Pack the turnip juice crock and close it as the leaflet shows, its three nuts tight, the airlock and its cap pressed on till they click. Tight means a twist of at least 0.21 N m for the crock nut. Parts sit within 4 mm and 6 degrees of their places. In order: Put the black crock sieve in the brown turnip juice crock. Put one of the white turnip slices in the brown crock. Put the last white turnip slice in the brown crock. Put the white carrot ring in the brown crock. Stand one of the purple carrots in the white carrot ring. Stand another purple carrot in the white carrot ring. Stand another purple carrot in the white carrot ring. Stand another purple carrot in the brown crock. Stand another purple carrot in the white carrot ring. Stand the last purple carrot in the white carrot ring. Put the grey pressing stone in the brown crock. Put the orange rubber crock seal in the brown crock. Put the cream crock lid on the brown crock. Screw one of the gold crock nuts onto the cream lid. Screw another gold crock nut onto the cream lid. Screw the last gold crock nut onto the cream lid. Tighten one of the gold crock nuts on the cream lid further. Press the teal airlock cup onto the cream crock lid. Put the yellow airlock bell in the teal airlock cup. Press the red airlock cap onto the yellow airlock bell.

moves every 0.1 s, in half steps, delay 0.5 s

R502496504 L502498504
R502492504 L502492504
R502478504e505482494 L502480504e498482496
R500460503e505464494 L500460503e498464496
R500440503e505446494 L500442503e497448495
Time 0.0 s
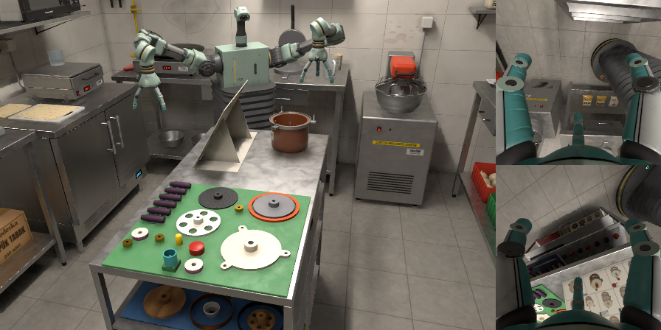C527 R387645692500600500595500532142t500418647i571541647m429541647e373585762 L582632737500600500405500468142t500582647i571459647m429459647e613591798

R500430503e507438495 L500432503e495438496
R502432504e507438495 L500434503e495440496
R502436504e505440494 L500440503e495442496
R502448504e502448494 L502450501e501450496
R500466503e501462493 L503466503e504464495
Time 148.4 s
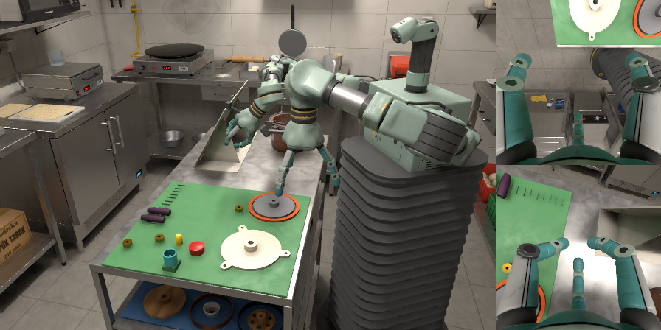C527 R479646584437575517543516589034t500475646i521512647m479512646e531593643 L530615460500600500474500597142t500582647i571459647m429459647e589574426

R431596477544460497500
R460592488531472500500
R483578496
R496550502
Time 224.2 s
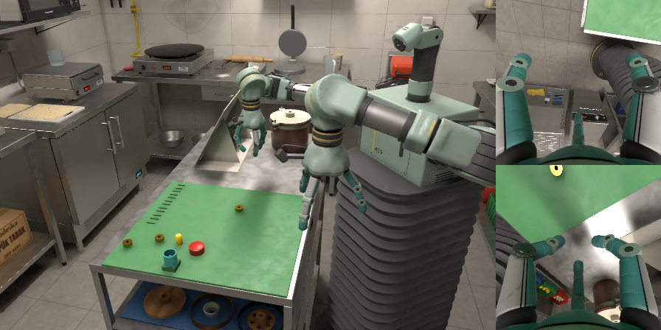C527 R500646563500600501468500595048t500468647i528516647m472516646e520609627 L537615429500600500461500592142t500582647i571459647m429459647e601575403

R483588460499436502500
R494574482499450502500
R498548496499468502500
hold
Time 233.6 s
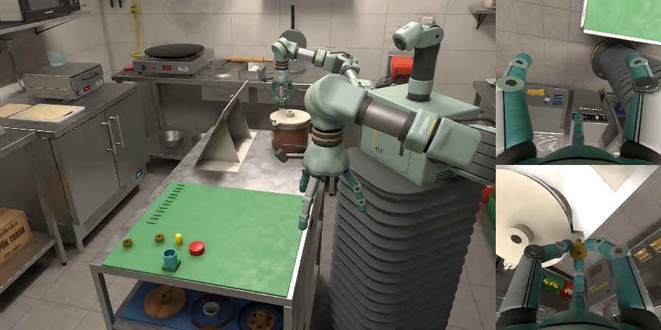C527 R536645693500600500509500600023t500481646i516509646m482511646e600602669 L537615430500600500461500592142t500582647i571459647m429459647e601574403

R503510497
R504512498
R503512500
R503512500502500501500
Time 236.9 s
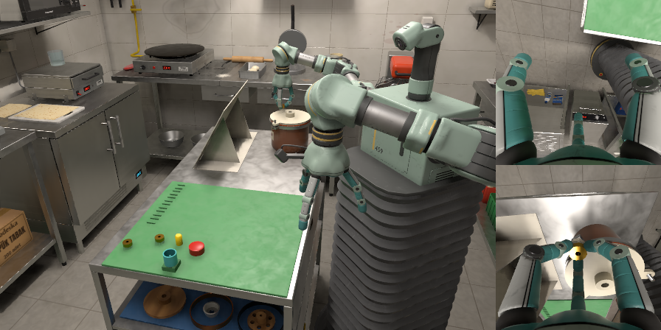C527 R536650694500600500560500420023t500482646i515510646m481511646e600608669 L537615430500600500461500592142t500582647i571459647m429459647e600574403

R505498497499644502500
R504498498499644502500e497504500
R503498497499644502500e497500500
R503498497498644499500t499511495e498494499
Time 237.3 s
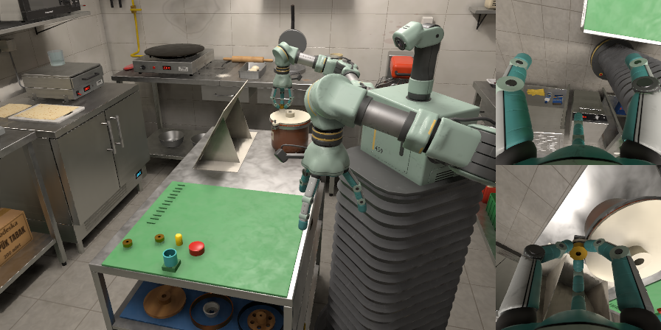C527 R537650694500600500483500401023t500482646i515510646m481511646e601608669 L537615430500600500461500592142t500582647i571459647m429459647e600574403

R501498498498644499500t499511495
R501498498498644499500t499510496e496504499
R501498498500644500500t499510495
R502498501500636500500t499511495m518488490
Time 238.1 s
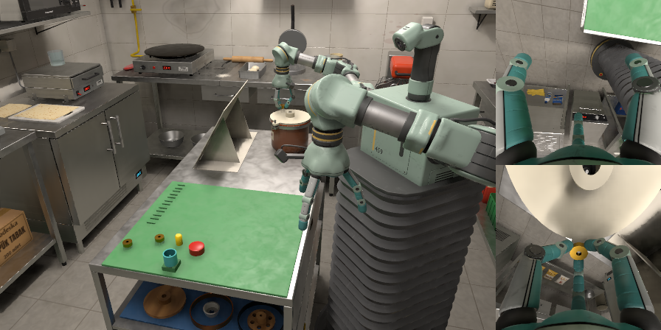C527 R536650693500600500402500522023t500482646i516510646m481511646e601608669 L537615430500600500461500592142t500582647i571459647m429459647e601575404

hold
hold
R503498500500494500500t499505498i492498497m509494496
R503498500500482500500t500501500i500499500m501500500
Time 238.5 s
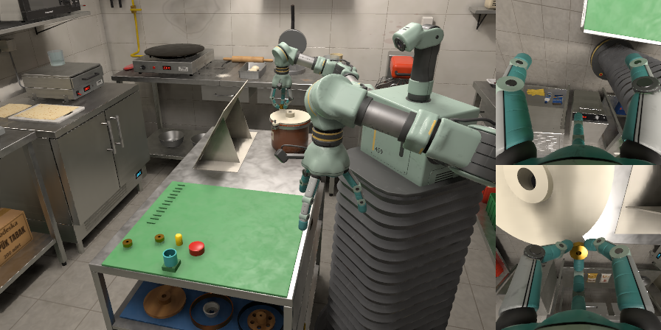C527 R536650693499600500427500568023t500482646i517509647m482511646e600610669 L537615430500600500461500592142t500582647i571459647m429459647e601575404

R503498500502442501500t500499500i501501500m499501500
R503498500502400501500t500498500i502501500m498501500
R503498500502368501500t500497500i503502500m497502500
R503498500500356500500t500491500i508505500m493504500e504470498
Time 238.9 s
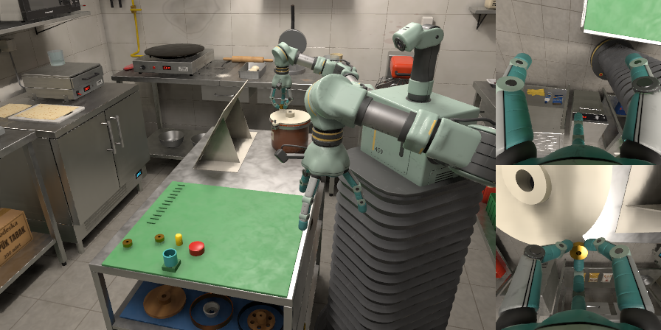C527 R536650693500600500427500569023t500482646i517509647m482511646e600610669 L537615430500600500461500592142t500582647i571459647m429459647e601575404

R503496500500352500500i507504500m495502501
R501496498500350500500t500494500
R504498498500350500500e500468497
R504498498500350500500m499500500
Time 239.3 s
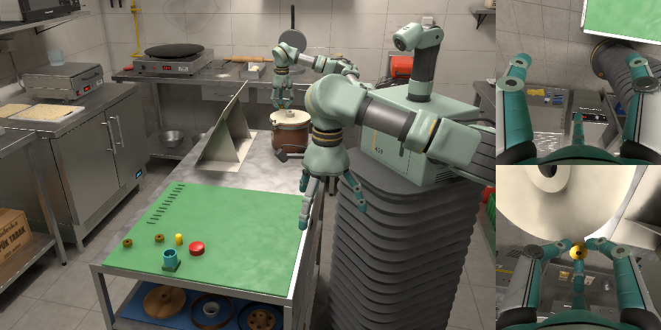C527 R536650693500600500408500540028t500479646i519511647m480512646e600609669 L537615430500600500461500592142t500582647i571459647m429459647e600575404

R504498498502350501500e503476497
R503496500502350501500
R503496500502350501500
R503496500500350500500e495474496
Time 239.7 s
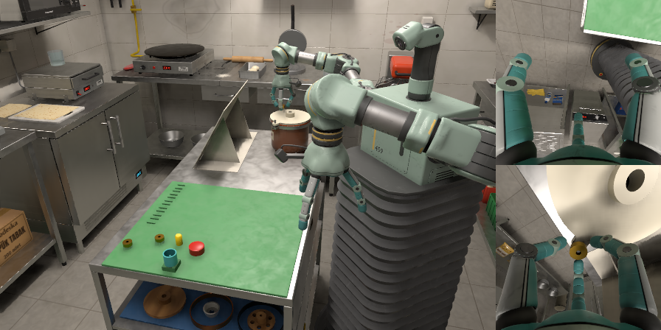C527 R536650693500600500409500458043t500471646i526515647m475515647e601603669 L537615430500600500461500592142t500582647i571459647m429459647e600574403

R501496498500350500500
R501498498500348500500
R501498498502348501500e495480496
R503498500502350501500
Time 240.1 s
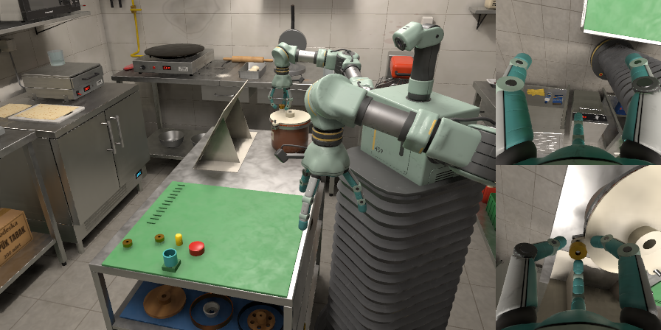C527 R536651693500600500471500404044t500470647i526515647m474515647e602598668 L537615430500600500461500592142t500582647i571459647m429459647e601574403

R504498498502350501500
R504496498500350500500e495482496
R504496498500350500500
R503496500500350500500
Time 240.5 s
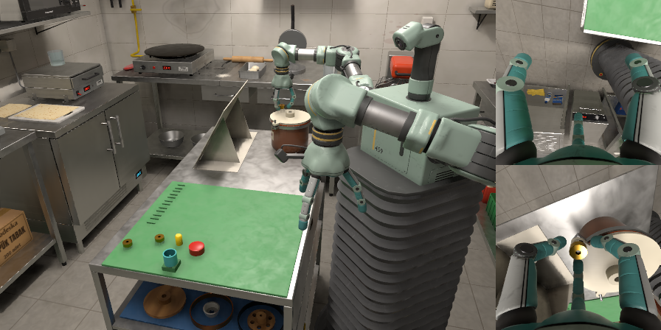C527 R536651693500600500554500416044t500470647i526515647m474515647e602594667 L537615430500600500461500592142t500582647i571459647m429459647e600574403

R503498500502350501500e495484496
R503498500502350501500
R503496500500348500500e495488496
R504496498500348500500
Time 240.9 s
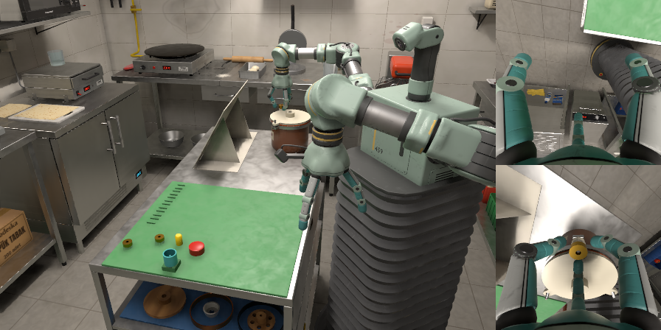C527 R536651693500600500599500485044t500470647i526515647m474515647e602590666 L537615430500600500461500592142t500582647i571459647m429459647e601575403

R503496500500350500500
R504498498500356500500t500504500i496498500m504498500e494490498
R503498500500392500500t500512500i489494500m511494500
R504496498500432500500t500512500i489494500
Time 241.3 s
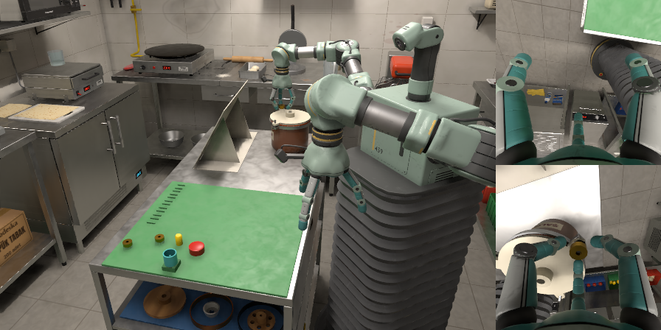C527 R536651693500600500577500564044t500470647i526515647m474515647e601587666 L537615430500600500461500592142t500582647i571459647m429459647e600575403

Rt500509500m508495500
R504496498502488501500t500503498i494497497m505497497
Rt500508496i488492493m511494494
Rt500512493i483489489m516491490
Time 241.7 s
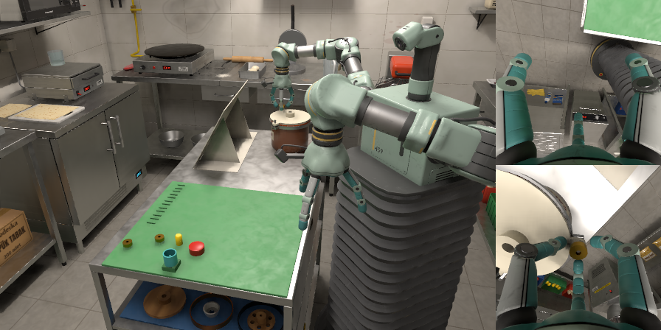C527 R536651693500600500504500600040t500473647i524514647m476514647e601585665 L537615430500600500461500592142t500582647i571459647m429459647e600574403

R503496500500500500500i484489490
Ri485490491m515492492
Rt500508497i490493495m510495496
hold
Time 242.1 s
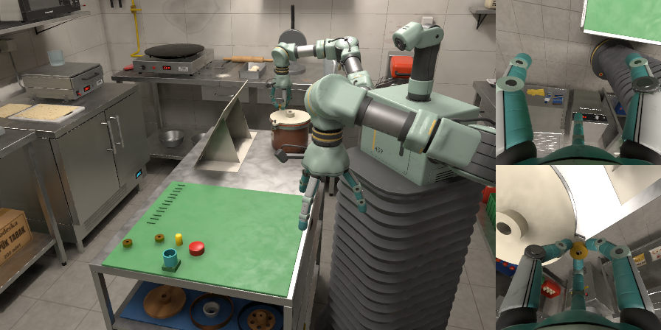C527 R536651693500600500483500599025t500480647i518511647m482510647e601584665 L537615430500600500461500592142t500582647i571459647m429459647e600575403

Rm510495495
hold
R504494498
hold
hold
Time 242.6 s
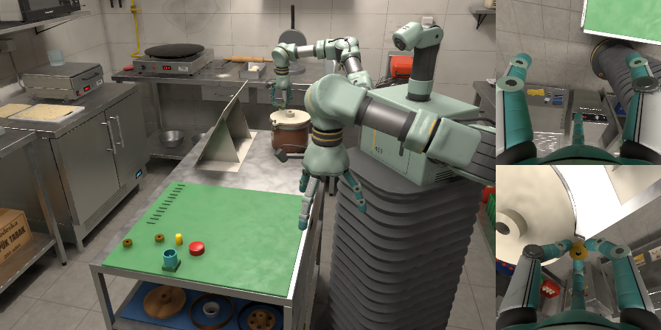C527 R536651693500600500483500599023t500480646i517510647m483509646e601584665 L537615430500600500461500592142t500582647i571459647m429459647e601575403

R504494498500544500500
R504494498500586500500e499506502
R504494498500622500500
R503494497500634500500e502516504
R504494498500638500500
R503494500500638500500t500510495i486493493m510492494
R503494500500638500500t500511495i485492492m512491494e499518504
R503494500502638501500t500512494i483492491m513491493
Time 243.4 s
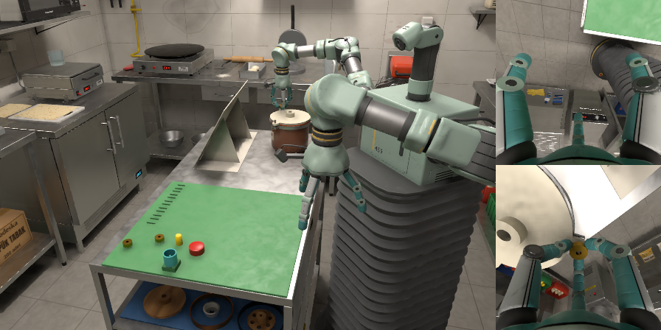C527 R536651693500600500501500600023t500480646i518509647m484510646e601584665 L537615430500600500461500592142t500582647i571459647m429459647e601575403

R501494498502638501500
R503494500500638500500
R503494500500638500500e497516503
R504494498500638500500
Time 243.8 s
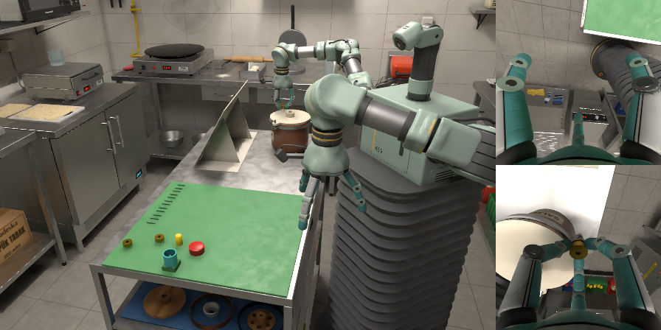C527 R536651693500600500570500571023t500480646i518509647m484510646e601587666 L537615430500600500461500592142t500582647i571459647m429459647e601574403

R504494498500638500500
R504492498500638500500e499520504
R503492500500638500500e499524504
R503492500500638500500e499526504
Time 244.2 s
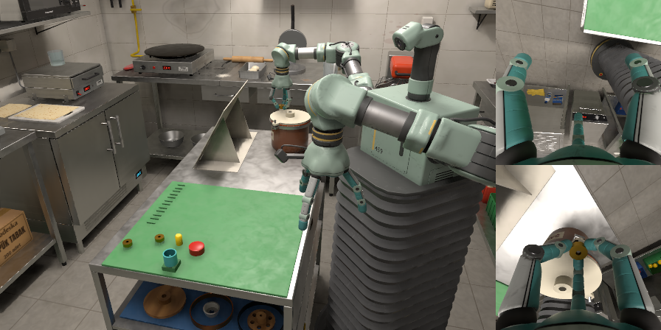C527 R536651693500600500600500502023t500481646i517509646m484510646e601589666 L537615430500600500461500592142t500582647i571459647m429459647e601575403

R503494500500638500500e497520503
R504494498500638500500m513490492
R504494498500638500500e497520503
R504494498500638500500
